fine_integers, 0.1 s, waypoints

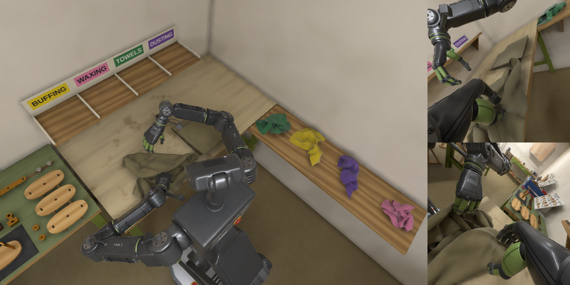R 484 -75 170, 1 1 -100, -10 99 1, 54, tips 16 12 124, 21 81 125, 4 81 125, -13 82 122, -28 84 110. L 317 -8 87, 13 -17 -98, -61 76 -22, 0, tips 16 -36 125, 22 -50 125, 9 -53 126, -12 -47 121, -28 -49 109. Base. Camera -154 280 1318, 33 -43 -84, -72 -69 7
48395,-7479,16971,-1602,31300,86,5441,1552,1186,12427,2070,8112,12498,380,8144,12506,-1291,8171,12181,-2800,8440,10972,31652,-753,8653,-10172,28819,-3152,26,1568,-3611,12528,2201,-4963,12548,906,-5312,12608,-1241,-4666,12136,-2769,-4889,10930,0,0,0

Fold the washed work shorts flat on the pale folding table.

46767,-5703,15540,-5394,30891,128,5433,1546,1195,12428,2066,8108,12501,376,8148,12502,-1287,8176,12177,-2788,8463,10971,31399,-229,8775,-8543,29087,-4543,0,2099,-7892,10195,1770,-2602,11354,473,-4089,11956,-1238,-4649,12127,-2774,-4885,10930,-28,86,1
